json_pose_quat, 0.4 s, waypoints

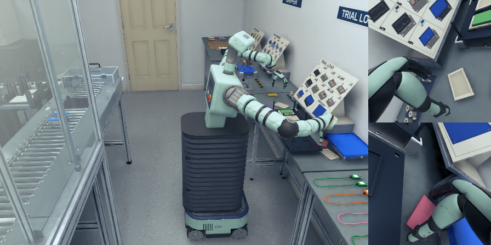R 556 -263 19, 1 1 -100, 59 81 1, 80, tips 13 -7 104, 18 86 105, 3 86 106. L 472 289 141, 0 0 -100, -85 52 0, 67, tips 13 0 105, 18 -79 105, 3 -79 105. Base. Camera -231 -1599 877, 1 88 -47, 100 -3 -3
{"right": {"position": [0.556, -0.263, 0.019], "rotation": [0.003, 0.312, 0.950, 0.007], "gripper": 0.080, "thumb": [0.013, -0.007, 0.104], "index": [0.018, 0.086, 0.105], "middle": [0.003, 0.086, 0.106]}, "left": {"position": [0.472, 0.289, 0.141], "rotation": [0.000, 0.489, -0.872, 0.000], "gripper": 0.067, "thumb": [0.013, 0.000, 0.105], "index": [0.018, -0.079, 0.105], "middle": [0.003, -0.079, 0.105]}, "base": [0.000, 0.000, 0.000]}

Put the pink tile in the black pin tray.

{"right": {"position": [0.555, -0.263, 0.012], "gripper": 0.079, "thumb": [0.013, -0.004, 0.104], "index": [0.018, 0.084, 0.105], "middle": [0.003, 0.084, 0.106]}, "left": {"position": [0.472, 0.289, 0.142], "index": [0.018, -0.080, 0.105]}}
